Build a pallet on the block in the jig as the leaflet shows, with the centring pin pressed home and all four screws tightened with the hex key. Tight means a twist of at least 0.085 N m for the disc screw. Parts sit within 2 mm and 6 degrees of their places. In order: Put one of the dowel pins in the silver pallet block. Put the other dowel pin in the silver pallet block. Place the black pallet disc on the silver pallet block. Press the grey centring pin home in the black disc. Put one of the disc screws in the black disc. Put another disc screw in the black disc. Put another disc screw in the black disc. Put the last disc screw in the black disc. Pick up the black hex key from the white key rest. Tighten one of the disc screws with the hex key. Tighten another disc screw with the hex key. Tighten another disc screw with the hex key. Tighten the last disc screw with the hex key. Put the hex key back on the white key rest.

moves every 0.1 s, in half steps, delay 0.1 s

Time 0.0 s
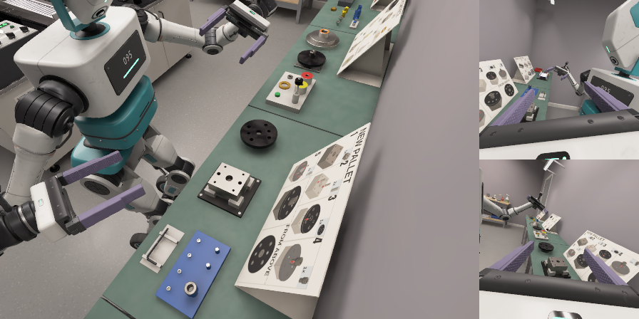C552 R442607331578507562562483423128e348653328 L489587424449507414419464545128e472629512

hold
B501500495
B503500481
B507500463
R499500498 L501500497 B510500448
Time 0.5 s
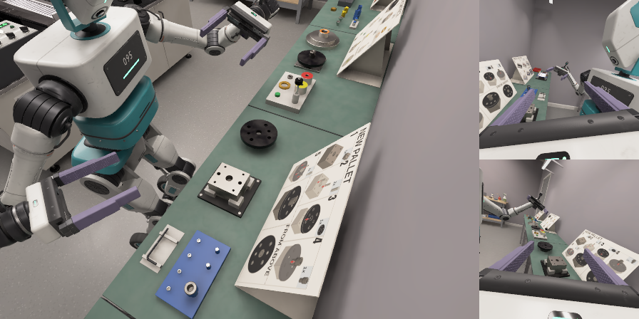C552 R440607330580507560560483422128e346653328 L489587421447507415420464547128e475629510

B511499439
R499500498 L499500498 B511499437
B511499441
L500500500 B509500450
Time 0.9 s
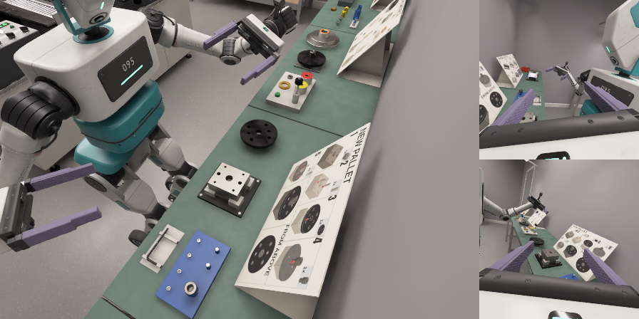C552 R425607319590507543544483412128e334653335 L491587399432507427431464562128e492629491

R501500501 B506500465
B503500484
R501500501 L500500503
hold
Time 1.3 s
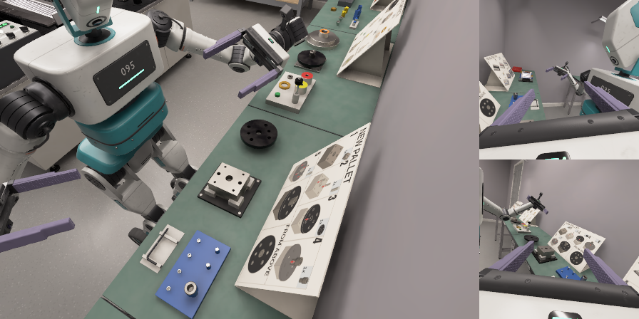C552 R418607316593507535536483408128e327653341 L490587389425507434436464568128e502629478

hold
R500500500
L500500500
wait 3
R503502500
R510504501504498501500e507504493
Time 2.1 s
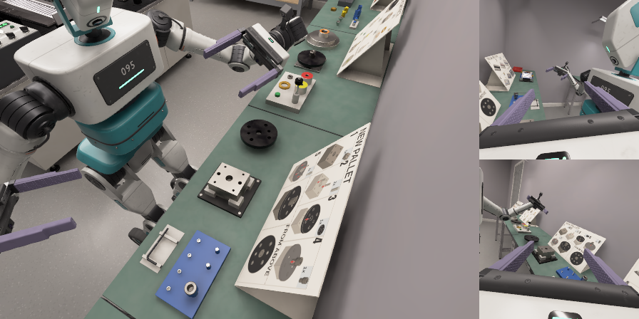C552 R419607316593507535536483408128e327653341 L491587390426507433436464568128e501629479

R517506502506496503500e515506487
R526508502509496505500e521508481
R533512503510494507500e526510478
R540514508512494508500e532510472
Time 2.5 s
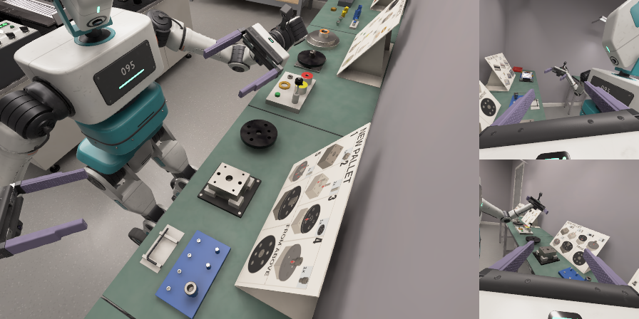C552 R423609316592508538539489409128e330654338 L491587390426507433436464568128e501629479

R547514509512492511500e537510469
R554516513512492514500e543510464
R560518516513492515500e549508461
R566518518513492518500e551504458
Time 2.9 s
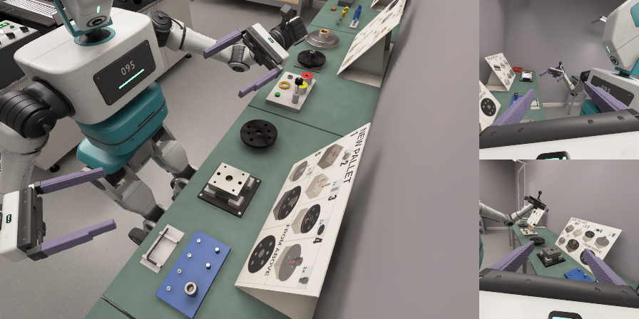C552 R434612319588512545545501411128e338656331 L491587390426507433436464568128e501629479

R568516521510492521500e557498455
R571518524508494524500e560494452
R573518525506496525500e562490452
R571518527504498528500e564484450
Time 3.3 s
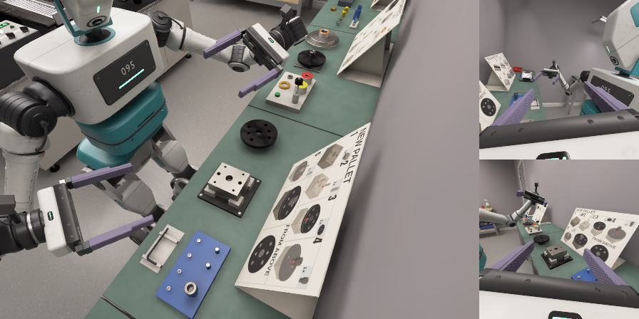C552 R450616324583522552549516414128e351656321 L491587390426507433436464568128e501629479

R570520525499502530500e561478450
R568522521496506530500e560472452
R564522517495508528500e557466455
R560522510492512528500e553460456
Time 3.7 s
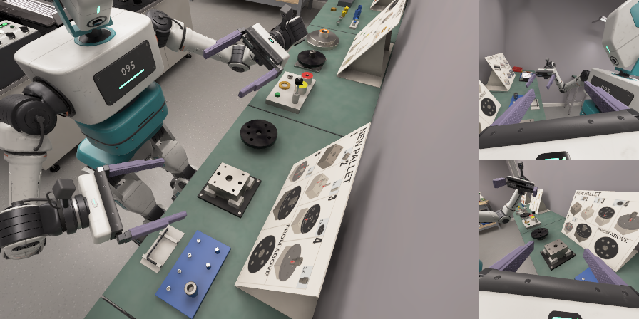C552 R463620328577538551545525414128e364651310 L491587390426507433436464568128e501629479

R555522503489518529500e548456458
R549520495488522524500e544452462
R545518485485524522500e539450465
R540516475485526519500e533448468
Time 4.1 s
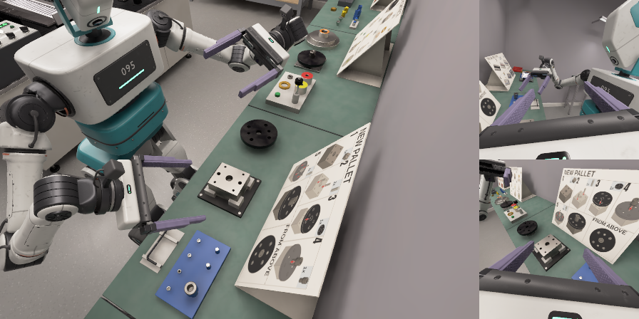C552 R476625329572559537526526407128e375642301 L491587390426507433436464568128e501629479

R536512468485530516500e528446471
R530510462485530513500e523448475
R524506457485530510500e518450478
R522502454486530506500e508454480
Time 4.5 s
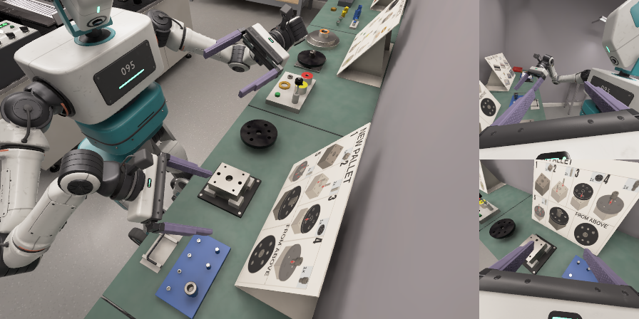C552 R484628322569571514503517401128e382630294 L491587390426507433436464568128e501629479

R517498453486528503500e505456483
R513494454486526500500e504462487
R507492457489524500500e503466489
R506492462490520499500e498470490
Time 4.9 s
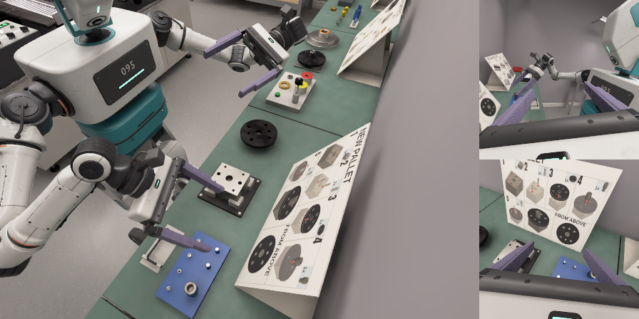C552 R487628312568573492481506402128e384620291 L491587390426507433436464568128e501629479

R503494465491518497500e500476494
R502494472493514499500e501480496
R501496482496510499500e500486497
R501496487497506500500e500492497
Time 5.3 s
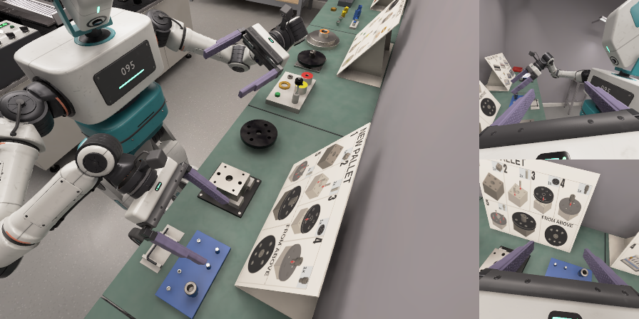C552 R488626305567571479469501405128e384615289 L491587390426507433436464568128e501629479

R500498494499502499500e500496500
hold
R500500500500500500500
hold
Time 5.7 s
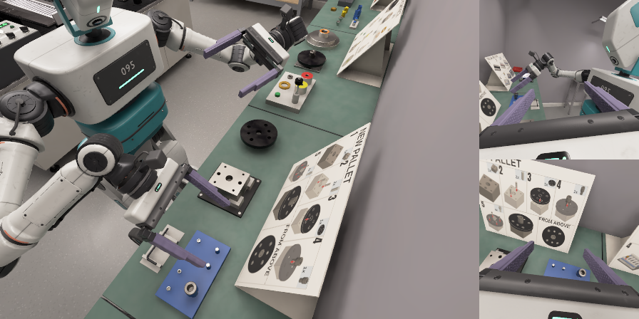C552 R488626303567571477468500405128e384614289 L491587390426507433436464568128e501629479

hold
L501502501
L507512504503494497500
L520526511507488490500
L533544520511482483500
L545560529515476478500e489490570
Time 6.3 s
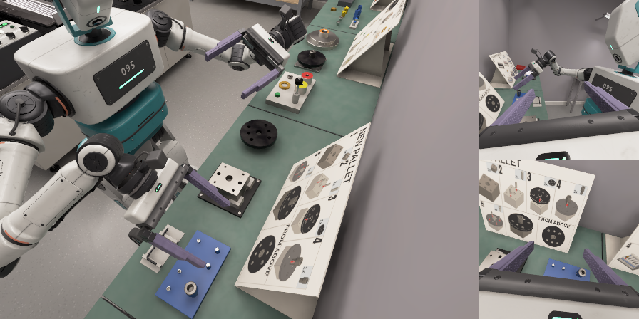C552 R488626303567571477468500405128e384614289 L493590391429511430432464564128e501629482

L553570540519470474500e485482585
L558578552523468467500e478474592
L561580564526470464500e473468593
L561576572529472464500e468464588
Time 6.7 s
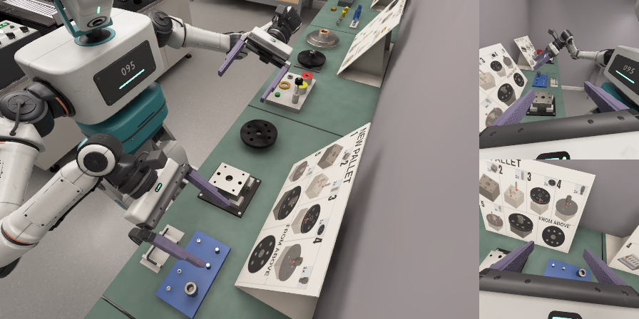C552 R488626303567571477468500405128e384614289 L502603398446530421416471546128e498626499

L556570575530474465500e465462580
L548560574528478468500e464456573
L541548570526484472500
L531536557522488480500
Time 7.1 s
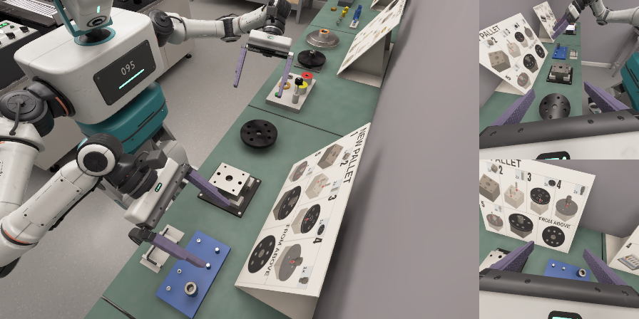C552 R488626303567571477468500405128e384614289 L516620415477560423403490521128e490617518

L519524541517492485500
L510514524508496491500
hold
hold
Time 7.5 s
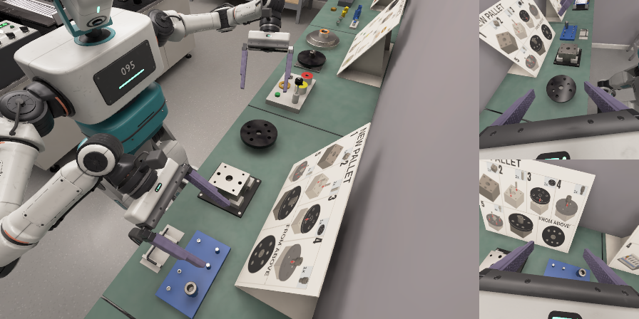C552 R488626303567571477468500405128e384614289 L521626425490570430401500514128e485612525

hold
R500528500500500500475 L500530500501500501491
R500560500500500500460 L500562500501500501478
R500582500500500500460 L500584500
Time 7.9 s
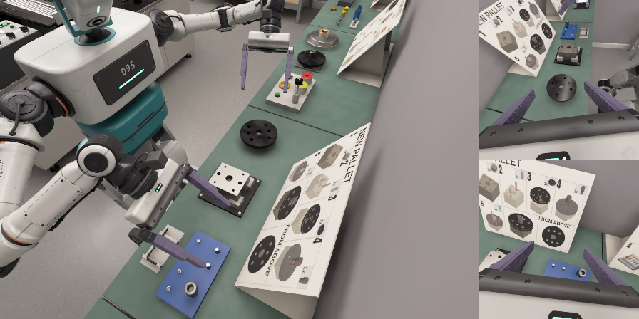C552 R488628304567571477468500405128e383615289 L521628425490571430401500514128e485613525

R501588501500500500460 L499590501501500499472
R500576503500500500460 L499576501
R499554501500500500462 L500556500
R499528499 L500530500
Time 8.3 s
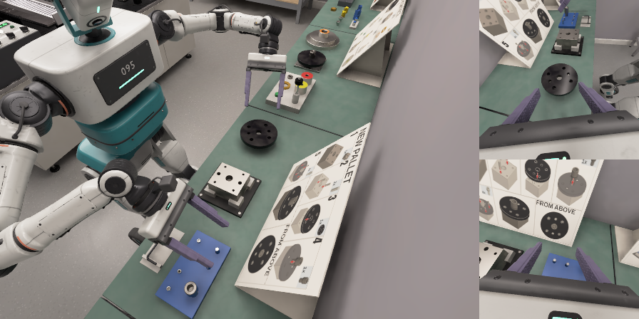C552 R488644304567571477468500405088e378621290 L521644425490571430401500514100e481615528

R500510500
R500500500
hold
hold
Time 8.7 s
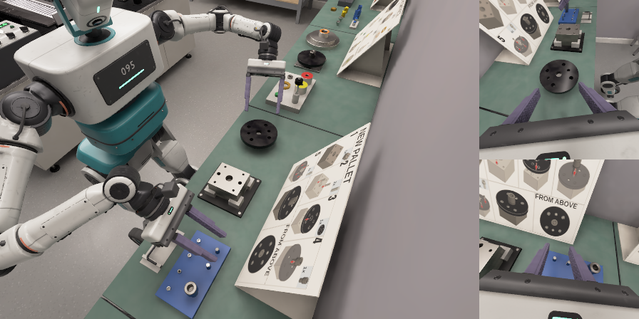C552 R488649304567571477468500405050e377622291 L521650425490571430401500514100e480616529

L500500500
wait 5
R500514503499500499490
R500530506499500499480
R499538507
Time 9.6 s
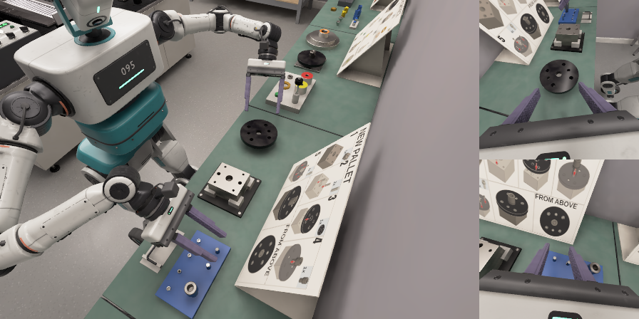C552 R488650304567571477468500405050e376622291 L521650425490571431401500514100e480615529

R499536507500500500472
R499534507
R499530504
R499518501
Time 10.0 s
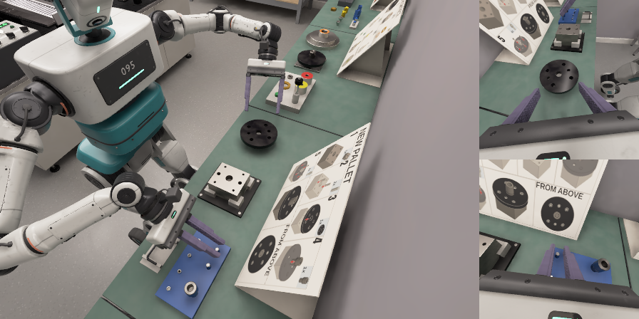C552 R488658305567570477468499405022e375625292 L521650425490571431401500514100e480615529

R500506500
hold
R500500500501500501478
hold
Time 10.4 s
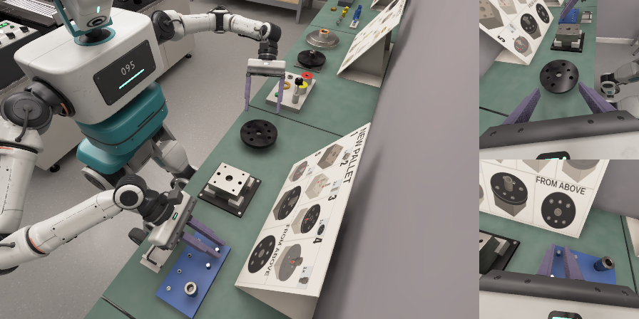C552 R488660306567570477468499405022e375626292 L521650425490571431401500514100e480615529

hold
hold
hold
hold
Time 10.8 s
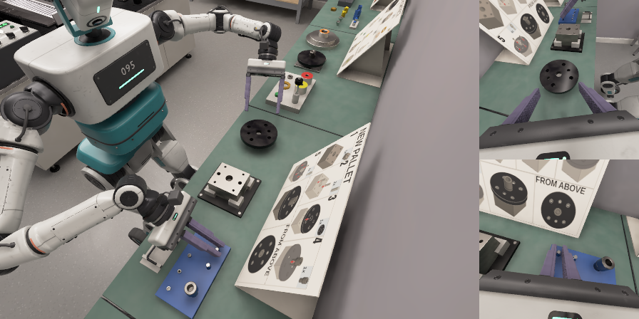C552 R488660306567571477468500405009e375626292 L521650425490571431401500514100e480615529

hold
hold
R499478501
R500452506
R508436521500496500500e527480492
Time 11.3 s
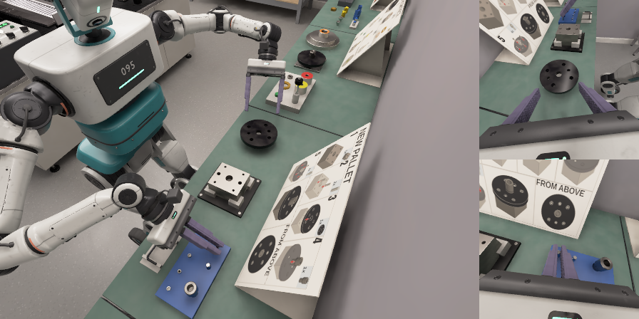C552 R488657306567571477468500405009e375625292 L521650425490571431401500514100e480615529

R515432542500492500500
R521434562500490500500
R524442576500488500500
R529460586500488500500
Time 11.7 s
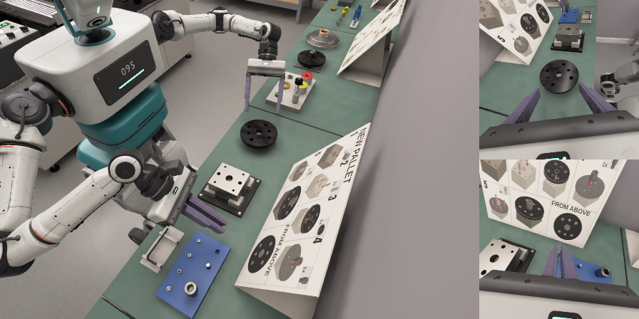C552 R491643316568571481473500404009e384622291 L521650425490571431401500514100e480616529

R532478594500488500500
R532492600500488500500
R531498598501488499500
R529504591501488499500
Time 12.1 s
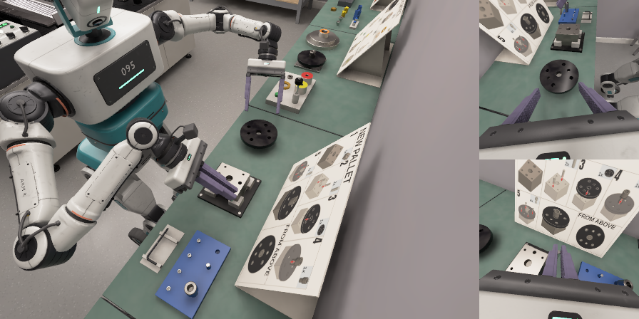C552 R498639337569571487482500402009e402624296 L521650425490571431401500514100e480616529

R526510580500490500500
R517520552500494500500
R509528525
R503522508501498499500
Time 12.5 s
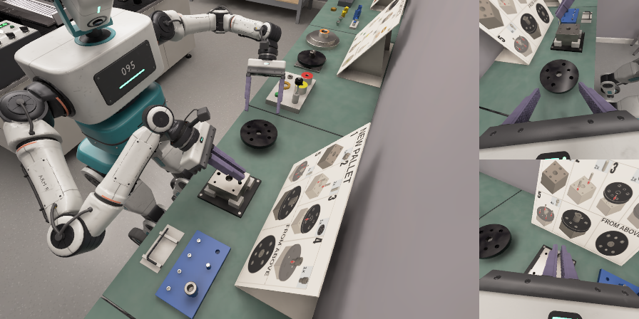C552 R503642351570571491488500401009e414626303 L521650425490571431401500514100e480616529

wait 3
R500500500
hold
hold
R500502500
R500506500
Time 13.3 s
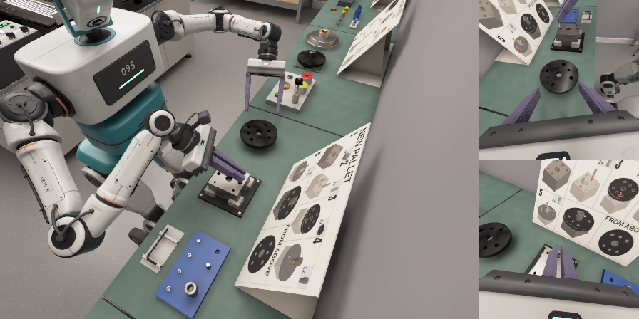C552 R503644352570571492488500401009e413628304 L521650425490571431401500514100e480616529

R500508500
R500510500
R500510500
R499512499
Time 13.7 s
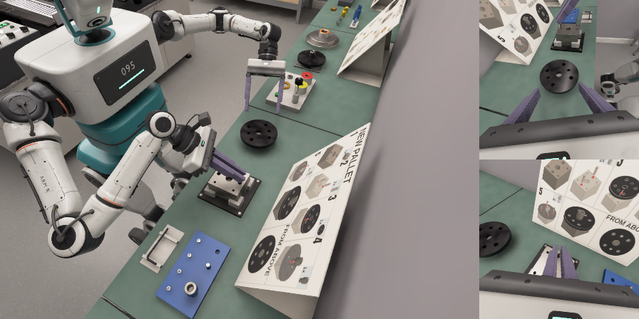C552 R503645352571570492489500401009e413629304 L521650425490571431401500514100e480616529

R501514499
R503514500
R500510500
R500510500
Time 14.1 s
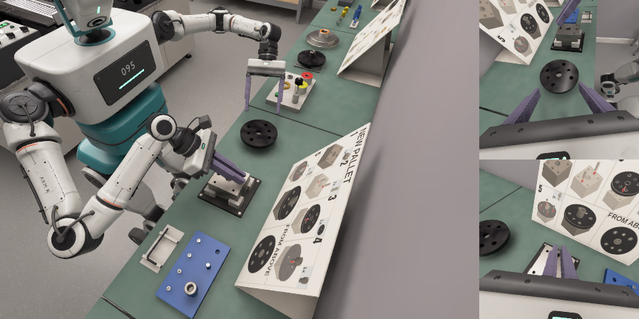C552 R503647352570571492488500401009e412630304 L521650425490571431401500514100e480616529

R500510500
R500508500
R500508500
hold
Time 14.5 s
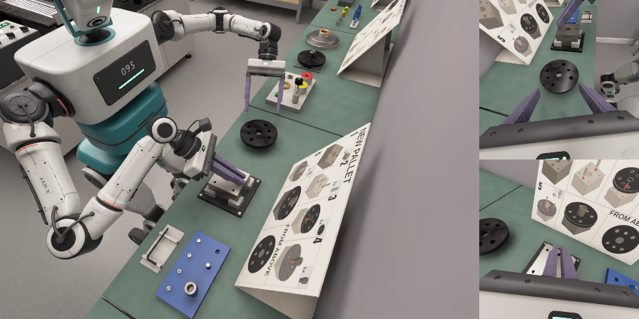C552 R503649352570570492488500401009e411631304 L521650425490571431401500514100e480616529

hold
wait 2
R500502500499500501515
hold
hold
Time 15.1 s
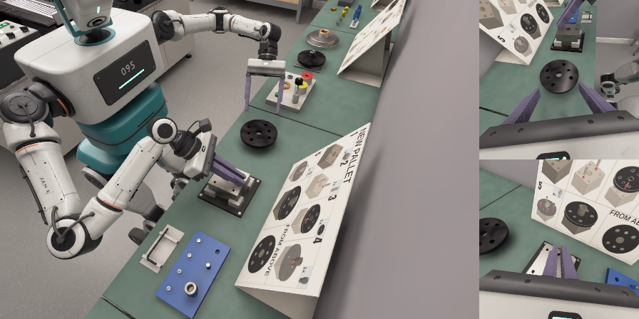C552 R503650352570570492488500401009e411631304 L521650425490571431401500514100e480616529

hold
hold
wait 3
R498472496500504500500
R495448485501508501503
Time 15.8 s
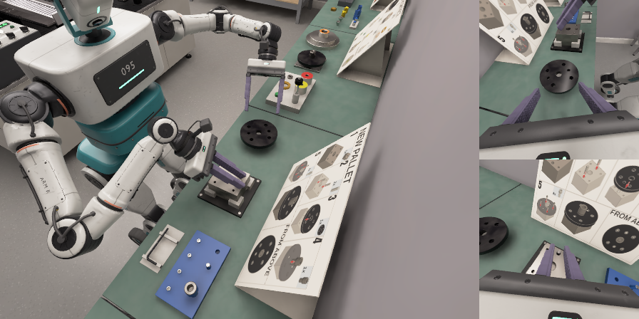C552 R503650352570571492488500401024e411631304 L521650425490571431401500514100e480616529

R485458455501510501500
R474484423500512503500
R467498405500512503500
R465504403500510503500
